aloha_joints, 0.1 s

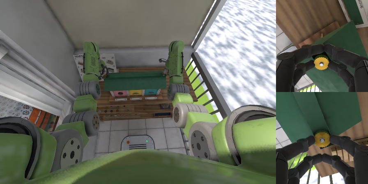R joints 9 42 10 60 123 143 136, 641 -282 266, 0 0 -100, 93 -36 0, 22, tips 18 -18 146, 18 20 146, -18 5 141, -18 -5 141. L joints 7 37 34 31 135 127 -85, 657 271 266, 0 0 -100, 84 -54 0, 0, tips 19 10 142, 18 -4 140, -18 -20 146, -18 19 146. Torso joints 842. Base. Camera 103 -4 892, 50 -3 -87, -5 -100 0
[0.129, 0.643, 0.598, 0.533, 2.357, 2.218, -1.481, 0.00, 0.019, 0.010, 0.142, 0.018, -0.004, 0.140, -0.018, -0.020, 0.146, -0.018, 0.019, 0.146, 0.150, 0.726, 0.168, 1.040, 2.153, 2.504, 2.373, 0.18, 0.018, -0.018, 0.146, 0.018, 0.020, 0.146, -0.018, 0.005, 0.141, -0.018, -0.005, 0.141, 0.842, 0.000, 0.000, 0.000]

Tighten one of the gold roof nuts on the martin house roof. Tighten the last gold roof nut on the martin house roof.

[0.133, 0.638, 0.605, 0.538, 2.359, 2.216, -1.492, 0.30, 0.019, 0.028, 0.147, 0.018, -0.028, 0.147, -0.018, -0.029, 0.146, -0.018, 0.029, 0.147, 0.151, 0.724, 0.170, 1.042, 2.150, 2.509, 2.374, 0.06, 0.019, 0.006, 0.135, 0.015, -0.016, 0.127, -0.018, -0.013, 0.131, -0.018, 0.014, 0.130, 0.843, 0.000, 0.000, 0.000]
